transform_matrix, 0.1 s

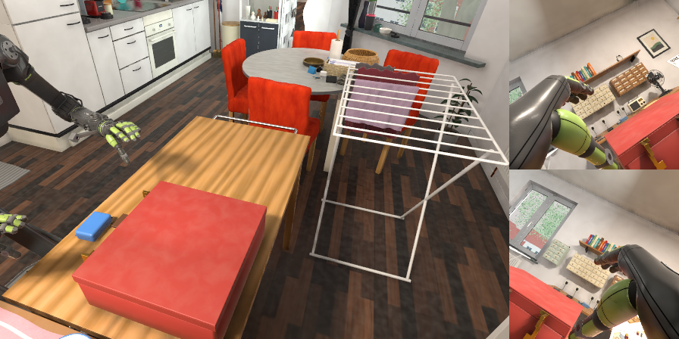R 314 -339 205, 90 6 -43, 43 1 90, 96, tips 15 -12 123, 21 105 124, 4 106 125, -13 107 121, -28 104 102. L 454 7 205, 61 -65 -46, -32 34 -89, 96, tips 15 12 123, 21 -105 124, 4 -106 126, -13 -107 122, -28 -104 102. Base. Camera 782 -809 724, 6 81 -59, 100 -6 3
right matrix: -0.062 0.435 0.898 0.314 0.998 0.009 0.065 -0.339 0.020 0.900 -0.435 0.205; gripper: 0.096; thumb: 0.015 -0.012 0.123; index: 0.021 0.105 0.124; middle: 0.004 0.106 0.125; ring: -0.013 0.107 0.121; little: -0.028 0.104 0.102
left matrix: -0.728 -0.317 0.608 0.454 -0.685 0.336 -0.646 0.007 0.000 -0.887 -0.461 0.205; gripper: 0.096; thumb: 0.015 0.012 0.123; index: 0.021 -0.105 0.124; middle: 0.004 -0.106 0.126; ring: -0.013 -0.107 0.122; little: -0.028 -0.104 0.102
base: 0.000 0.000 0.000

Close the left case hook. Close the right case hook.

done
